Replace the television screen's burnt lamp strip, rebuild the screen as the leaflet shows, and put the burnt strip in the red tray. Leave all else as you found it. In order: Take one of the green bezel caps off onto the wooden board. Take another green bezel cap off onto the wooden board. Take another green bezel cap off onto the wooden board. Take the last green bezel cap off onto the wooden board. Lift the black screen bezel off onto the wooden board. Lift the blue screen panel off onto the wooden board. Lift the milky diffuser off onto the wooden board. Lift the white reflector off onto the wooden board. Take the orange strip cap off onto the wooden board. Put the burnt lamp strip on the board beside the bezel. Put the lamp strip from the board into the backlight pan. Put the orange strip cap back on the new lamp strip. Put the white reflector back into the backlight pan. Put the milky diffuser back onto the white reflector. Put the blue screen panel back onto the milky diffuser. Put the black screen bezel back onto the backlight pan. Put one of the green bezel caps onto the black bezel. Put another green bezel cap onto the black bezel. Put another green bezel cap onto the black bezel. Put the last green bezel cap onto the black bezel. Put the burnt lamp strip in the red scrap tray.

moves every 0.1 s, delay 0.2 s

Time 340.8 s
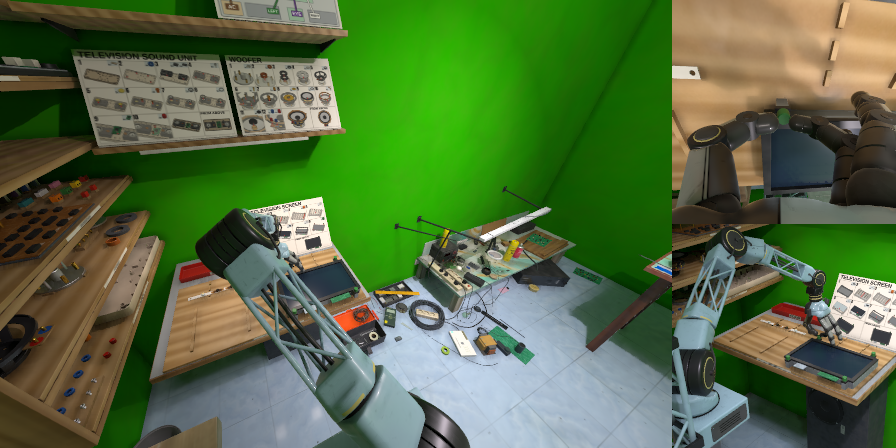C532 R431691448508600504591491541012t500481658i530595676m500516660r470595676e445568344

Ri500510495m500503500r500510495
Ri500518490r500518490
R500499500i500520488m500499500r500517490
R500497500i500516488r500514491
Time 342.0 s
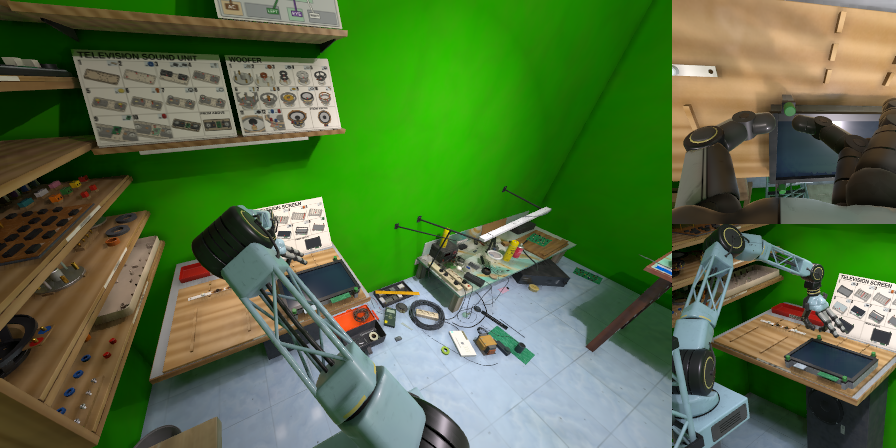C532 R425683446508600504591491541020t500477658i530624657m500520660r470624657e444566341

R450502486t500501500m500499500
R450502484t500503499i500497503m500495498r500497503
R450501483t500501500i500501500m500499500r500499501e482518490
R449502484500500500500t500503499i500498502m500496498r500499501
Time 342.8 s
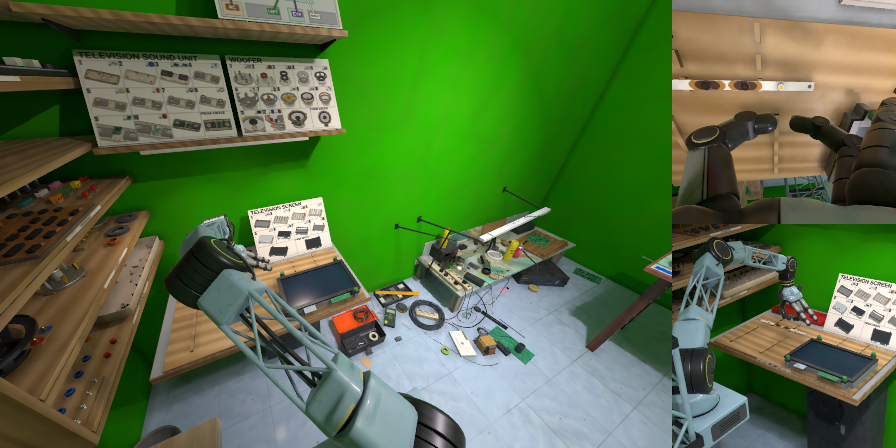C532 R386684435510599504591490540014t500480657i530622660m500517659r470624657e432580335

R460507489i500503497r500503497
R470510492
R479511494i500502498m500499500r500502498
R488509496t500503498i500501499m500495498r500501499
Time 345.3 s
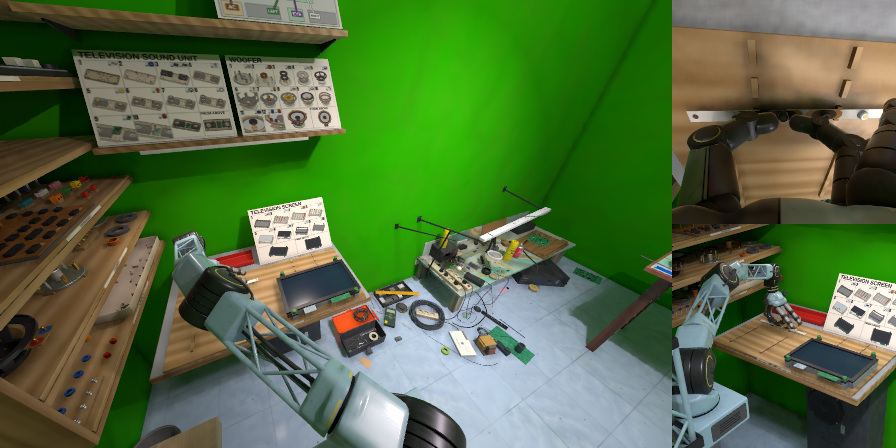C532 R359699428510599504591489540013t500481658i530625657m500517660r470625657e426605340

Rt500505500m500495500
Rm500495500
Rt500504500m500495500
R501500500t500500499m500498498
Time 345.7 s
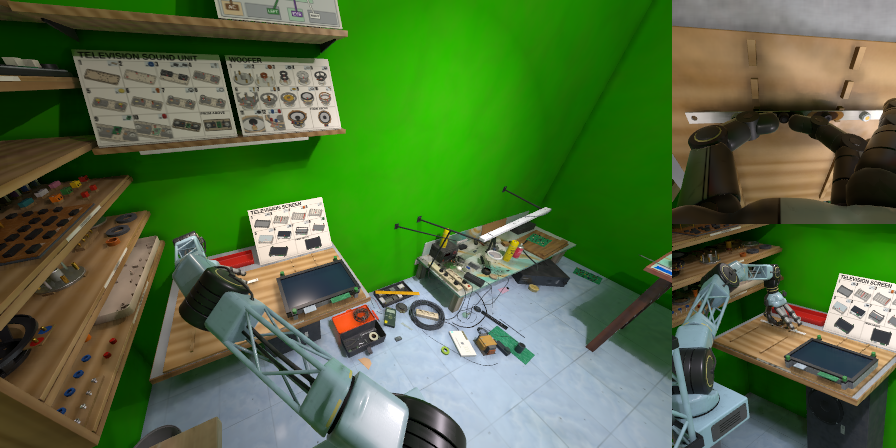C532 R359700428510599504591489540007t500484658i530625657m500514660r470625657e426605340

Rt500503498i500495504m500493496r500495504
Rt500505496i500493506m500489493r500493506
Rt500507496i500493506m500488493r500493506
Ri500492506r500492506
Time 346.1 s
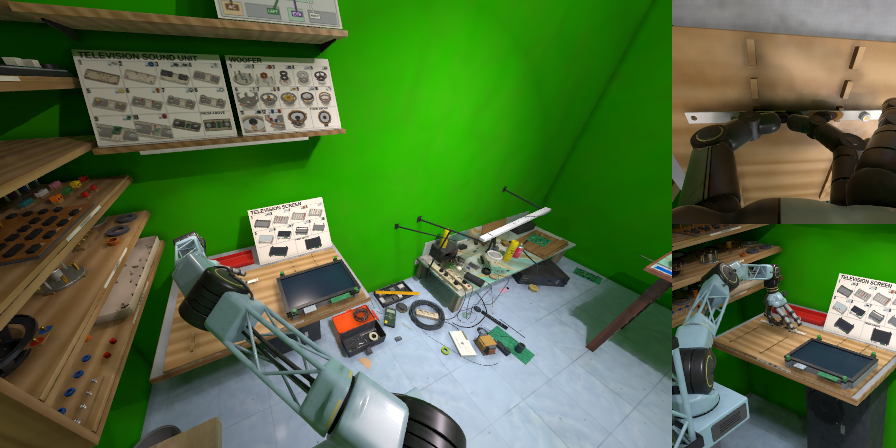C532 R359700428510599504591489540007t500484658i530622659m500513660r470622659e426605340

Ri500492506r500492506
Ri500492505r500492506
Ri500492505r500492505
Ri500492505r500492505
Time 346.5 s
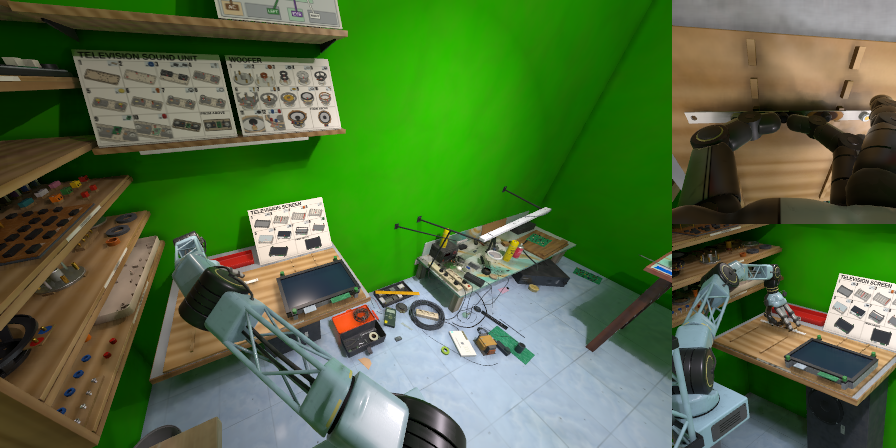C532 R359700428510599504591489540006t500484658i530612667m500514660r470612667e426605340

Ri500492505r500492505
Ri500492505r500492504
Ri500492504
R500499500
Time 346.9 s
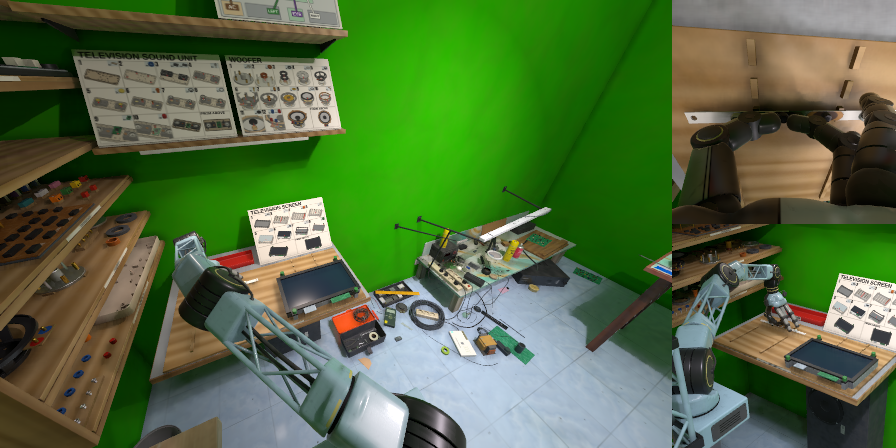C532 R359700428510599504591489540006t500484658i530603672m500514660r470603673e426605340

R500497500501499500500i500496502r500495502
R500492500
R498487500
R495481501502500501500
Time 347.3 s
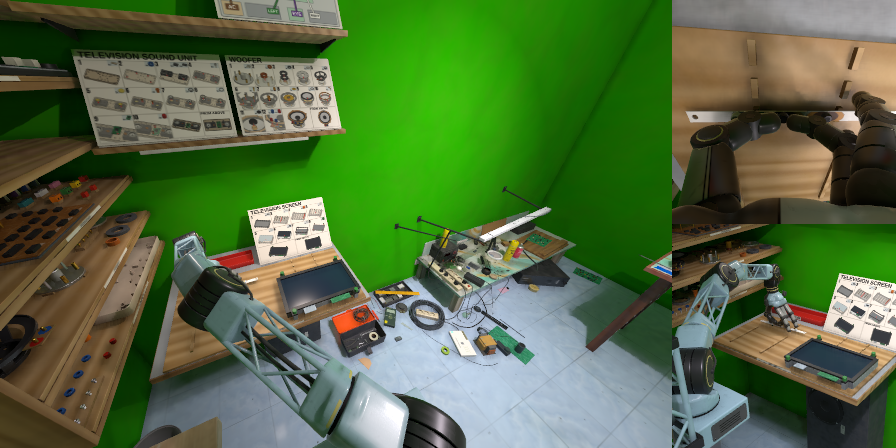C532 R359698428510599505591489541006t500484658i530596676m500513660r470596676e426604339

R490477502504500502500
R485477502507500503500e496489486
R483482504508500504500e494492485
R485490503507499503500
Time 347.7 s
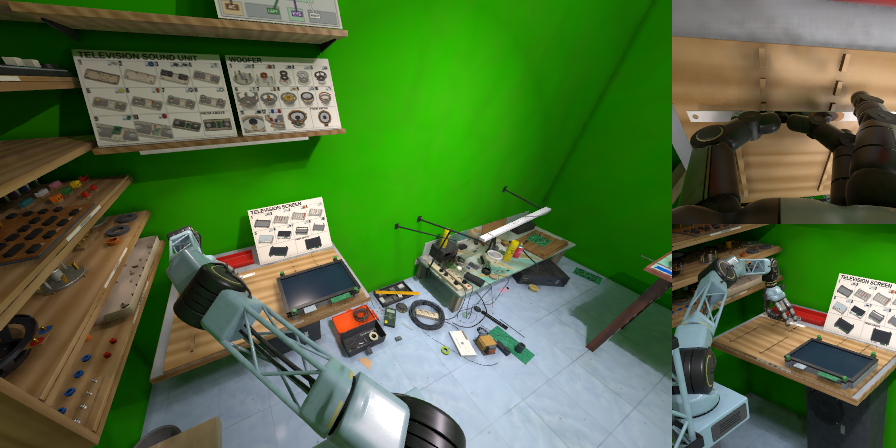C532 R356691429508599509591489540006t500484658i530596676m500513660r470595676e426601338

R489495503505499502500
R494499502503500502500
hold
hold
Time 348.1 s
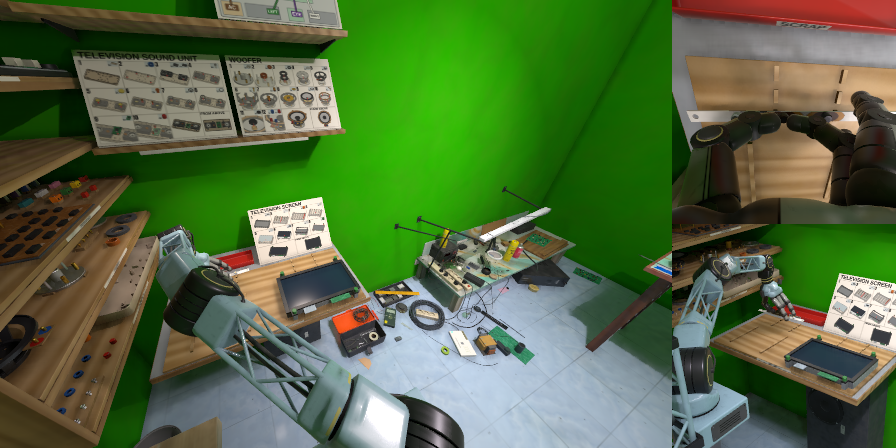C532 R350687431504598518591489540006t500484658i530596676m500513660r470595676e424599333

hold
B501500500
B508500500
B521500500
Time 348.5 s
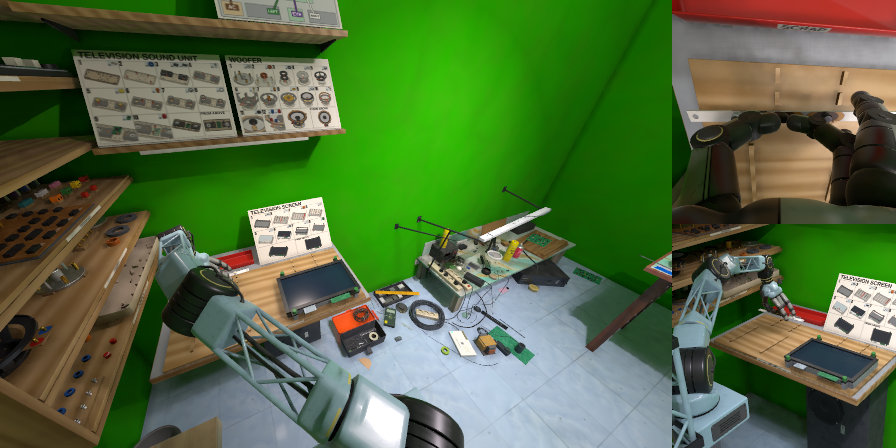C532 R350687431503598518591490540006t500484658i530596676m500513660r470595676e424599333

B536500500
B549500499
B557500499
B559500500
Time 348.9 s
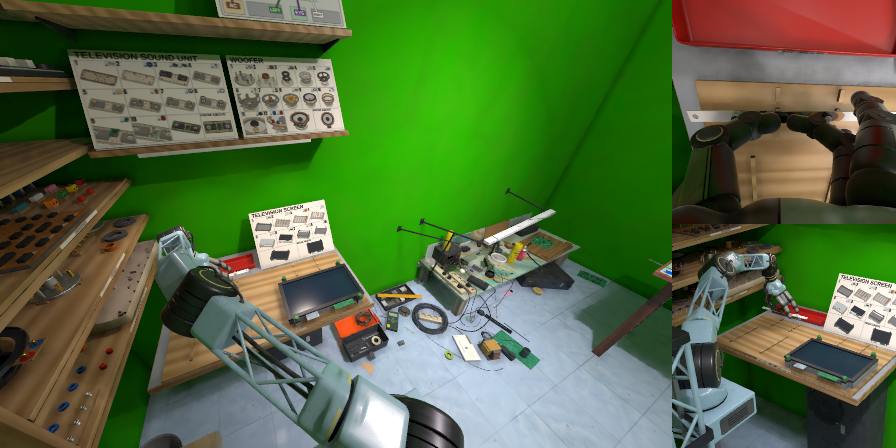C532 R350687431503598518591490540006t500484658i530596676m500513660r470595676e423599333

B557500500
B552500500
B542500500
B528500500
